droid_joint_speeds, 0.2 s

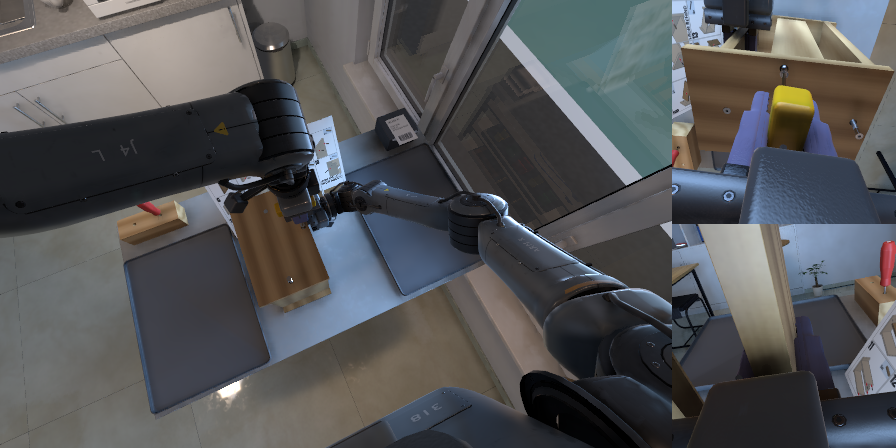R joints 43 20 -85 46 -8 63 37, 505 11 220, 2 100 1, 100 -2 0, 20. L joints 114 0 -115 96 -63 21 90, 434 -38 432, -1 0 -100, -100 10 1, 26. Torso joints 658. Base. Camera 209 -21 963, 30 -13 -94, -40 -92 0

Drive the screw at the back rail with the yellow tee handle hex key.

[0.00, 0.00, 0.00, 0.01, 0.00, 0.00, 0.00, 1.00, 0.06, -0.02, -0.08, 0.02, 0.10, 0.04, -0.66, 1.00, -0.001, 0.000, 0.000, 0.00]
